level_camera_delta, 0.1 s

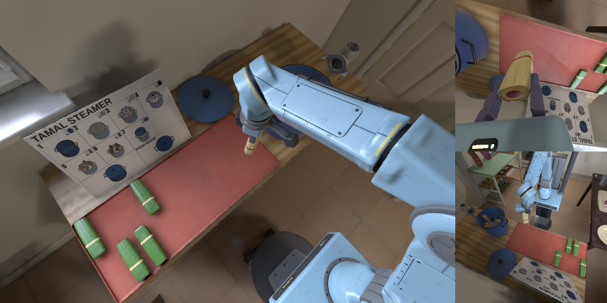R 108 500 239, 13 99 -6, -40 0 -91, 42. Base. Camera 1655, 8 93 37, 100 -8 0

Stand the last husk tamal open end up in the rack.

R545487512500481500491 B500500500
